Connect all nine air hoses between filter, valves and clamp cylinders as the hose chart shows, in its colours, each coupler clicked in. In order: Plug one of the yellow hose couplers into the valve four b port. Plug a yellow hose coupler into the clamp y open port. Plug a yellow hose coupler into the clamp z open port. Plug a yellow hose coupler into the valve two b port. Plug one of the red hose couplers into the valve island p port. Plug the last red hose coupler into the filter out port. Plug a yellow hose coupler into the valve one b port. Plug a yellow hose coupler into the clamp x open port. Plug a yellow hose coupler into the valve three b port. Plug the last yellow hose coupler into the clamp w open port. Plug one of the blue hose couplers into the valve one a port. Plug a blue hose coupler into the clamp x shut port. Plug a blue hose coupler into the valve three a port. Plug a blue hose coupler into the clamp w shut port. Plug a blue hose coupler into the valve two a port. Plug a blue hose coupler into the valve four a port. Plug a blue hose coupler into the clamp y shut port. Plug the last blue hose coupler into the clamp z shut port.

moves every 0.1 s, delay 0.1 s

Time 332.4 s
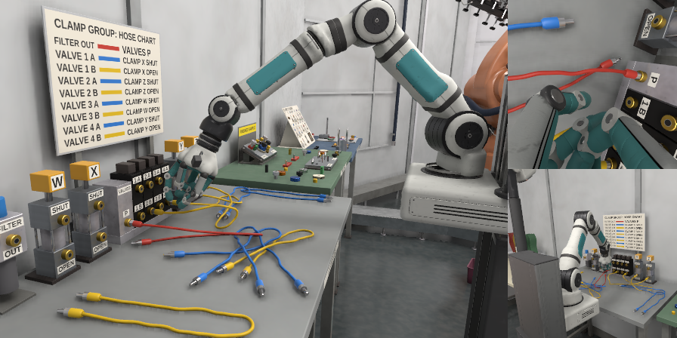C512 R452571483455588486445485582023t500484646i480507593m516521646r491513646l512504624e568463494

R505498511 B499511500
R505498511 B499511500
R505498511 B499511500
R505499513 B498512500
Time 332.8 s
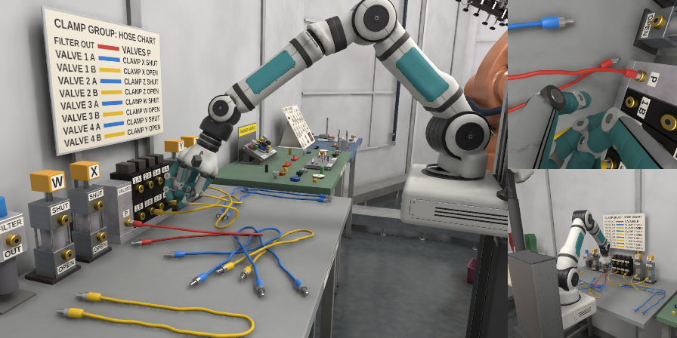C512 R452571483455588486445485582023t500484646i480507593m516521646r491513646l512504624e567462492

R505499514 B498513500
R506499513 B499514500
R506499513 B499514500
R505499514 B498514500
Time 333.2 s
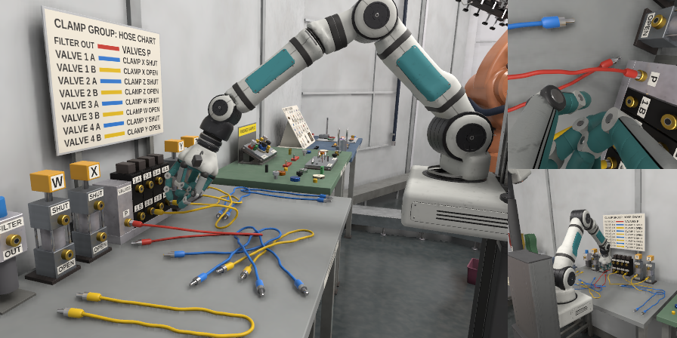C512 R452571484455588486445485582023t500484646i480507593m516521646r491513646l512504624e566461488

R506499515 B498514500
R507498515 B498515500
R506499516 B498516500
R506499515 B499516500
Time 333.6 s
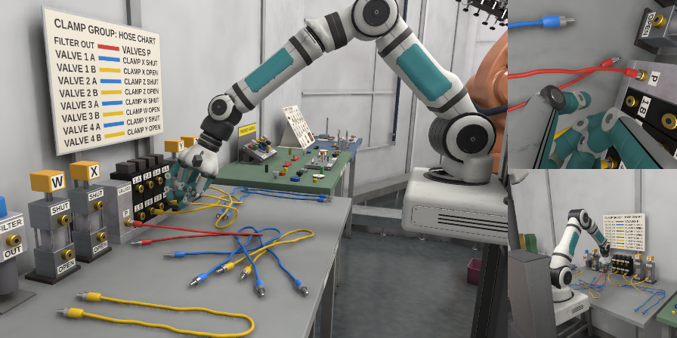C512 R452571484455588485445485582023t500484646i480507593m516521646r491513646l512504624e566460484

R506499516 B499516500
R506499517 B498516500
R507499516 B498517500
R507498516 B498517501
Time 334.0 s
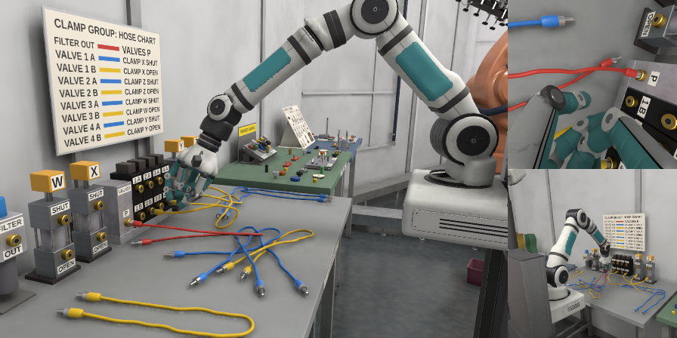C512 R452571484455588485445485582023t500484646i480507593m516521646r491513646l512504624e565459480

R506499517 B498517500
R507499517 B498517500
R507499517 B498517500
R507499517 B498517500
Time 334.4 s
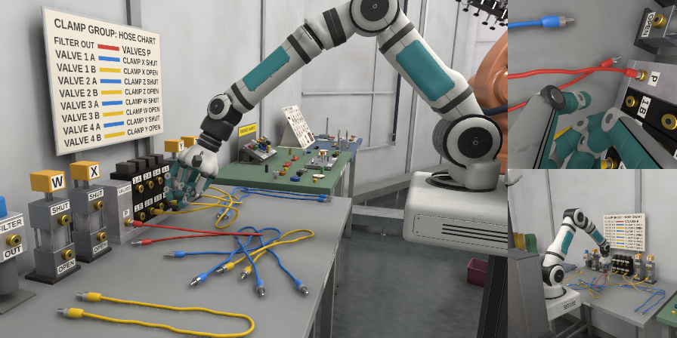C512 R452571483455588485445485582023t500484646i480507593m516521646r491513646l512504624e563459475

R507499517 B498517500
R507498517 B498517500
R507499517 B498517500
R507499517 B498517500
